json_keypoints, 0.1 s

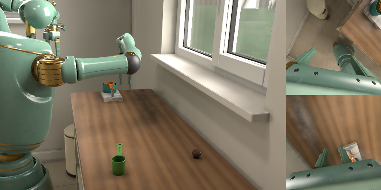R 576 -95 129, 0 0 -100, -81 59 0, 34. L 366 304 246, 0 0 -100, 0 -100 0, 110. Base. Camera -349 -1295 541, 63 72 -30, 76 -65 3
{"right": {"points": [576.1, -94.1, 249.4, 597.6, -110.6, 129.4, 553.5, -78.7, 129.4]}, "left": {"points": [366.3, 303.6, 365.7, 366.3, 238.6, 245.8, 366.2, 368.6, 245.7]}, "base": [0.0, 0.0, 0.000]}

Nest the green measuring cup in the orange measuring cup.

{"right": {"points": [573.2, -107.6, 249.8, 595.7, -122.6, 129.7, 549.7, -93.7, 129.8]}, "left": {"points": [366.1, 303.3, 365.9, 366.3, 238.4, 245.9, 366.1, 368.4, 245.9]}}
